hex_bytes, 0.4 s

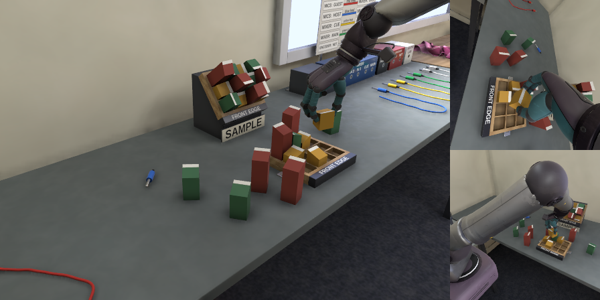R 245 344 851, 9 98 15, -96 12 -23, 33, tips 14 23 124, 23 71 125, 6 71 125, -10 42 56, -22 42 51. Base. Camera 502, 0 46 89, 100 0 0

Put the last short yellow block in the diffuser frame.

7775D9A1379677F47FCEB800800800800800800800800800800800800800800800800800800
